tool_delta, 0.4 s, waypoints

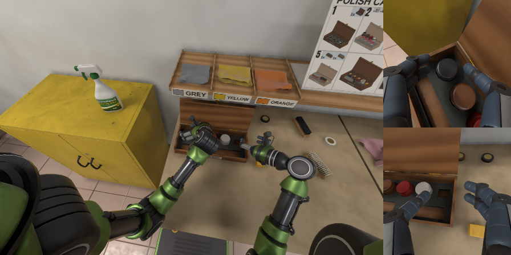R 269 587 362, -2 58 82, 100 0 3, 58, tips 0 -38 145, 12 37 147, -12 37 147. L -21 639 456, -56 67 49, 66 0 75, 56, tips 0 37 145, 12 -36 147, -12 -36 147. Base. Camera 1531, 0 80 59, 100 0 0

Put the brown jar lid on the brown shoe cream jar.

R500500500500500500500t500500500i500501500m500500500 L500411474465519525499t500500500i500500500m500500500 B500500500
